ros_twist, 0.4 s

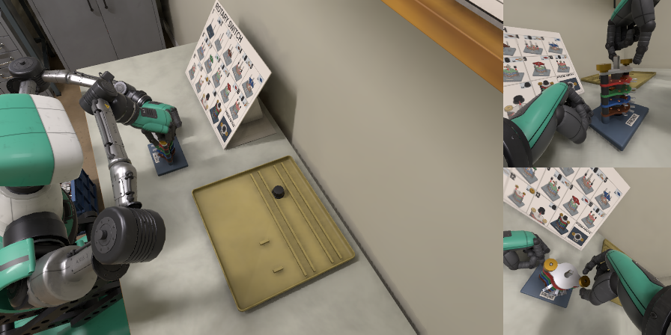R 480 35 131, 0 0 -100, 99 -12 0, 16, tips 10 26 125, 21 68 125, 6 45 69, -10 42 61, -21 41 56. L 517 127 24, 6 -74 -67, -78 39 -49, 0, tips 21 -44 80, 18 -45 124, 6 -43 74, -10 -40 67, -22 -39 60. Base. Camera 432 -577 806, 27 51 -82, 89 -45 2

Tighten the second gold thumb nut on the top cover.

right_twist: {linear: {x: 0.000, y: 0.000, z: 0.000}, angular: {x: 0.00, y: 0.00, z: 0.00}}
right_gripper: {position: 0.000}
right_thumb: {thumb_x: 0.001, thumb_y: 0.029, thumb_z: 0.001}
right_index: {index_x: -0.001, index_y: -0.029, index_z: -0.002}
right_middle: {middle_x: 0.000, middle_y: 0.000, middle_z: 0.000}
right_ring: {ring_x: 0.000, ring_y: 0.000, ring_z: 0.000}
right_little: {little_x: 0.000, little_y: 0.000, little_z: 0.000}
left_twist: {linear: {x: 0.000, y: 0.000, z: 0.000}, angular: {x: 0.00, y: 0.00, z: 0.00}}
left_gripper: {position: 0.000}
left_thumb: {thumb_x: 0.000, thumb_y: 0.000, thumb_z: 0.000}
left_index: {index_x: 0.000, index_y: 0.000, index_z: 0.000}
left_middle: {middle_x: 0.000, middle_y: 0.000, middle_z: 0.000}
left_ring: {ring_x: 0.000, ring_y: 0.000, ring_z: 0.000}
left_little: {little_x: 0.000, little_y: 0.000, little_z: 0.000}
cmd_vel: {linear: {x: 0.000, y: 0.000}, angular: {z: 0.000}}
